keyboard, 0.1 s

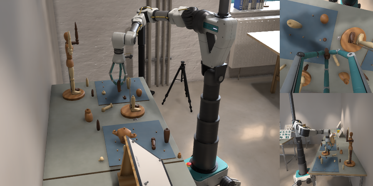R -137 921 1875, -2 100 -2, -15 -3 -99, 19, tips 0 -13 198, 14 9 199, -15 10 199. Base. Camera 1050, 0 47 88, 100 0 0

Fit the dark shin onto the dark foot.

> d14 r2 s19 x14
